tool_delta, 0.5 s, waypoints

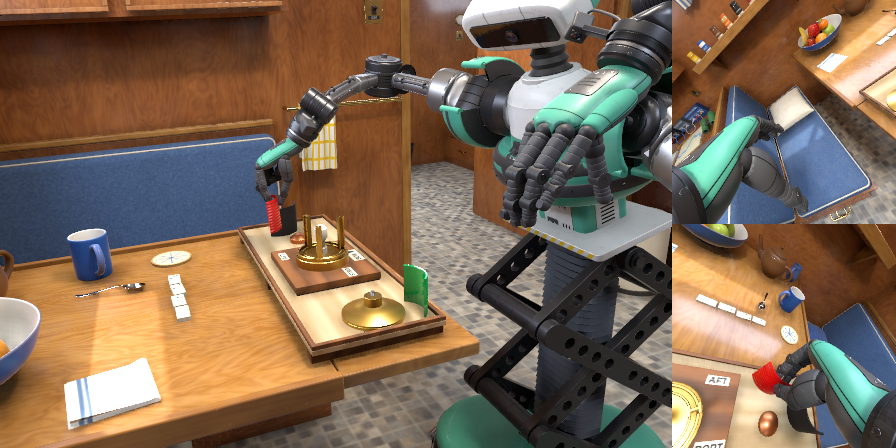R -147 325 1147, 0 100 0, -100 0 3, 0, tips 15 38 124, 24 53 125, 7 53 126, -10 41 57, -21 40 52. L 222 170 543, 0 100 0, 94 0 35, 96, tips 15 12 123, 21 -106 124, 4 -106 125, -13 -107 122, -28 -104 102. Base. Camera 471, -2 32 95, 100 5 0

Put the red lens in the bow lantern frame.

R530454442498502434501t502516494i498491496m499491496r500501499l500500499 L500500500500500500500 B500500500
